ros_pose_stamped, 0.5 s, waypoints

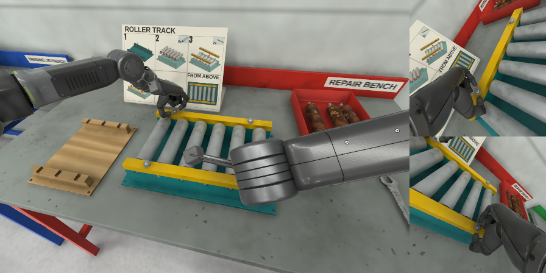R 412 -16 68, 0 -1 -100, 99 -12 0, 17, tips 17 24 107, 17 69 108, 6 44 74, -10 41 65, -22 40 58. L 640 233 68, 0 0 -100, -79 61 0, 17, tips 17 -24 107, 17 -69 108, 6 -43 74, -10 -41 65, -22 -40 58. Base. Camera 159 20 464, 69 16 -70, 20 -98 -3
right_pose: {position: {x: 0.4122, y: -0.0158, z: 0.0683}, orientation: {x: 0.749, y: 0.662, z: -0.004, w: 0.001}}
right_gripper: {position: 0.0173}
right_thumb: {thumb_x: 0.0169, thumb_y: 0.0242, thumb_z: 0.1066}
right_index: {index_x: 0.0169, index_y: 0.0694, index_z: 0.1078}
right_middle: {middle_x: 0.0063, middle_y: 0.0437, middle_z: 0.0737}
right_ring: {ring_x: -0.0098, ring_y: 0.0410, ring_z: 0.0647}
right_little: {little_x: -0.0218, little_y: 0.0397, little_z: 0.0581}
left_pose: {position: {x: 0.6399, y: 0.2332, z: 0.0681}, orientation: {x: -0.442, y: 0.897, z: 0.000, w: 0.002}}
left_gripper: {position: 0.0170}
left_thumb: {thumb_x: 0.0169, thumb_y: -0.0243, thumb_z: 0.1066}
left_index: {index_x: 0.0172, index_y: -0.0693, index_z: 0.1075}
left_middle: {middle_x: 0.0063, middle_y: -0.0433, middle_z: 0.0737}
left_ring: {ring_x: -0.0101, ring_y: -0.0408, ring_z: 0.0647}
left_little: {little_x: -0.0219, little_y: -0.0396, little_z: 0.0585}
base: {forward: 0.0000, left: 0.0000, turn_left: 0.000}

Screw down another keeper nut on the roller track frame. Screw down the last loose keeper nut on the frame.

right_pose: {position: {x: 0.4141, y: -0.0154, z: 0.0683}, orientation: {x: 0.451, y: 0.893, z: -0.001, w: -0.001}}
right_gripper: {position: 0.0168}
right_thumb: {thumb_x: 0.0168, thumb_y: 0.0242, thumb_z: 0.1066}
right_index: {index_x: 0.0169, index_y: 0.0686, index_z: 0.1077}
right_middle: {middle_x: 0.0063, middle_y: 0.0440, middle_z: 0.0737}
right_ring: {ring_x: -0.0099, ring_y: 0.0410, ring_z: 0.0648}
right_little: {little_x: -0.0208, little_y: 0.0388, little_z: 0.0594}
left_pose: {position: {x: 0.6380, y: 0.2328, z: 0.0681}, orientation: {x: -0.744, y: 0.668, z: 0.001, w: -0.001}}
left_thumb: {thumb_x: 0.0174, thumb_y: -0.0247, thumb_z: 0.1069}
left_index: {index_x: 0.0172, index_y: -0.0692, index_z: 0.1076}
left_middle: {middle_x: 0.0063, middle_y: -0.0435, middle_z: 0.0736}
left_ring: {ring_x: -0.0101, ring_y: -0.0403, ring_z: 0.0658}
left_little: {little_x: -0.0208, little_y: -0.0395, little_z: 0.0596}
base: {forward: 0.0000, left: -0.0001, turn_left: -0.001}
